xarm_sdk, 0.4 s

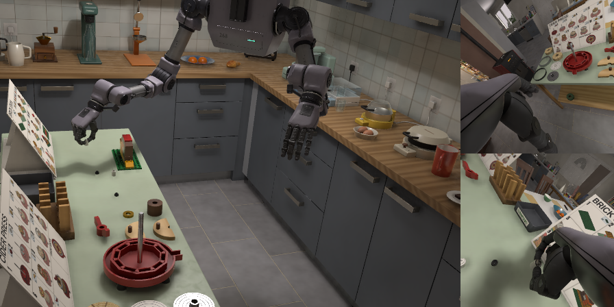R 518 -413 943, 1 -1 -100, 97 -24 1, 3, tips 15 32 108, 22 57 109, 5 44 68, -11 40 61, -27 38 55. L 593 425 1179, 0 0 -100, -100 0 0, 96, tips 15 12 123, 26 -105 124, 5 -106 125, -16 -106 122, -40 -102 103. Base. Camera 1920 757 1730, -85 -34 -40, -41 91 10
right.set_servo_cartesian([518.3, -412.9, 942.6, 179.6, 0.4, 76.0])
right.set_gripper_position(29)
right.move_thumb(14.7, 32.1, 107.6)
right.move_index(21.8, 56.9, 109.1)
right.move_middle(5.0, 43.7, 67.7)
right.move_ring(-11.4, 40.1, 60.6)
right.move_little(-27.1, 37.6, 55.0)
left.set_servo_cartesian([592.8, 424.6, 1178.8, 180.0, -0.1, -90.0])
left.set_gripper_position(850)
left.move_thumb(15.0, 12.0, 123.1)
left.move_index(25.9, -105.4, 124.4)
left.move_middle(5.0, -106.2, 125.3)
left.move_ring(-16.1, -106.3, 121.7)
left.move_little(-39.7, -102.0, 103.2)
base.move(0.0, 0.0, 0.0)

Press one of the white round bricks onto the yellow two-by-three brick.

right.set_servo_cartesian([423.1, -397.3, 946.8, 180.0, 0.2, 76.1])
right.set_gripper_position(0)
right.move_thumb(16.5, 39.2, 104.8)
right.move_index(21.8, 50.2, 105.7)
right.move_middle(5.0, 43.8, 63.4)
right.move_ring(-11.4, 41.1, 57.5)
right.move_little(-27.1, 38.6, 53.0)
left.set_servo_cartesian([592.7, 424.6, 1178.7, 180.0, 0.0, -90.0])
left.move_thumb(15.0, 11.9, 123.1)
base.move(0.0, 0.1, 0.0)
